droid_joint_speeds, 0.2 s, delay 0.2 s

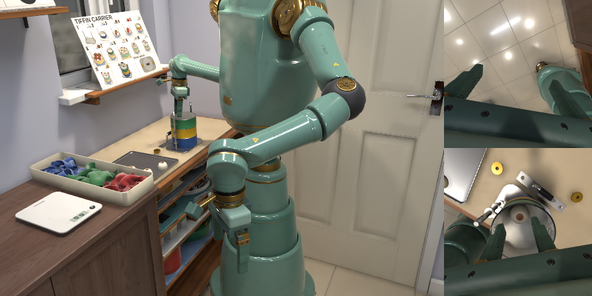R joints -26 9 38 125 70 -124 23, 183 -442 954, 11 -1 -99, -8 -100 0, 43. L joints 20 62 -30 78 93 -91 30, 383 524 959, 0 0 -100, 0 -100 0, 110. Torso joints 508. Base. Camera 660 1142 1489, -36 -84 -40, -91 41 -3

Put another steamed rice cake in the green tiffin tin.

[0.44, 0.09, -0.63, -0.25, -0.30, 0.13, -0.36, 0.50, 0.00, 0.01, 0.00, 0.02, 0.01, -0.01, 0.02, 0.00, -0.003, 0.000, 0.000, 0.00]
